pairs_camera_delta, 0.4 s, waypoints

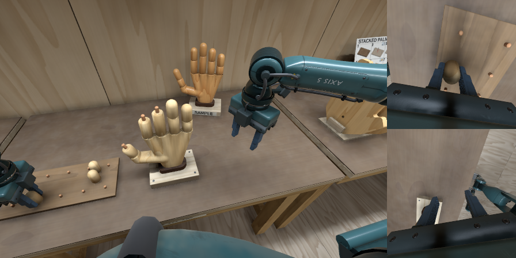R 145 27 486, 0 73 69, 63 53 -56, 56. L -495 215 532, 1 73 69, -23 -67 71, 30. Base. Camera 556, 0 -73 -69

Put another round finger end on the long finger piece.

R: position x=+1 y=-1 z=+0 rotation rx=+0.1 ry=+0.1 rz=-0.6 | L: position x=+20 y=-30 z=-19 rotation rx=+0.0 ry=-0.6 rz=-0.1 grip=-30 | base forward=+0 left=+0 turn_left=+0.0
